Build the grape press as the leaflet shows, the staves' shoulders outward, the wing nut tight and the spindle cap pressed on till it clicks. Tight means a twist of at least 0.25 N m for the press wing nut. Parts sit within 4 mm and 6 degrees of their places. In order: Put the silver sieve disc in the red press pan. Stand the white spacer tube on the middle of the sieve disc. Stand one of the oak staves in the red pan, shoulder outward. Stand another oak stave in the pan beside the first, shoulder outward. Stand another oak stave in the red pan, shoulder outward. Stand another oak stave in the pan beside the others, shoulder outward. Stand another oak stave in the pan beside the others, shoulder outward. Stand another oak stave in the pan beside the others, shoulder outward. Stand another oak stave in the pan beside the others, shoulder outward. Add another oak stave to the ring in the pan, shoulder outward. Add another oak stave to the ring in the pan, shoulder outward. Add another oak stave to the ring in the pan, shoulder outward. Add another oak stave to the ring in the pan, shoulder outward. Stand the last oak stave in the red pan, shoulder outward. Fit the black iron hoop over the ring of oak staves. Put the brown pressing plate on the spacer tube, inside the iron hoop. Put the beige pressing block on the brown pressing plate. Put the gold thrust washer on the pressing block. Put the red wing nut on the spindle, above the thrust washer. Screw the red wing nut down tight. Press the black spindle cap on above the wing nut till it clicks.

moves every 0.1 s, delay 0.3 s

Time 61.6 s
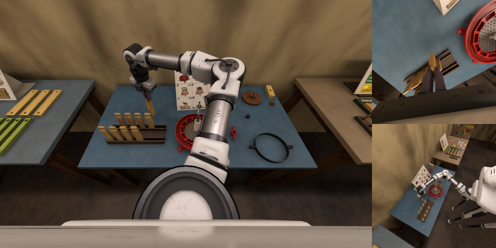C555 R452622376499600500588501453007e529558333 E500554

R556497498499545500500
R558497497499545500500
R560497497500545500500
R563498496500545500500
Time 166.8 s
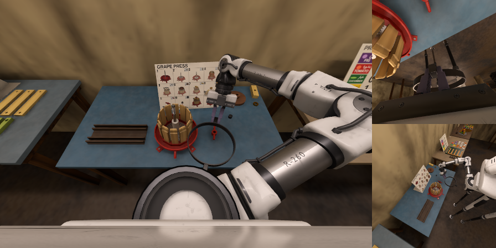C555 R528612335478585452590499457016e577544282 E500554

R473481529500538500500e502500496
R476500528500535501500e500497497
R483525523500535501500
R490543518500535501500e509517491
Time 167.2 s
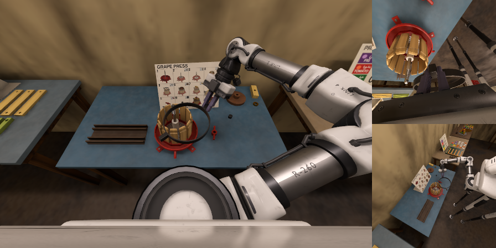C555 R517600345457587475550499413015e579545278 E500554

R495546510500524501500
R497538504
R499521501
hold
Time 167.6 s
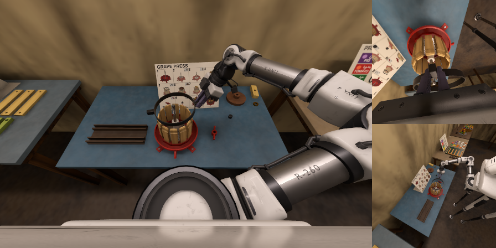C555 R511612354452587498503500400016e581548276 E500554

hold
R500498500500500503500
hold
R500499500500500503500
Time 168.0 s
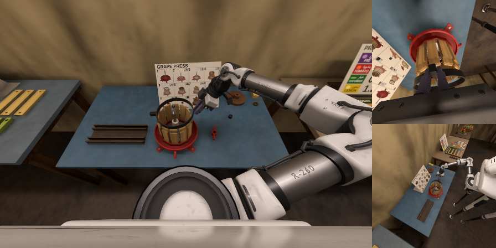C555 R510620354452587500500500400015e581550277 E500554

hold
R499501499500501505500
R497504499501501507500
R497508499501500509500
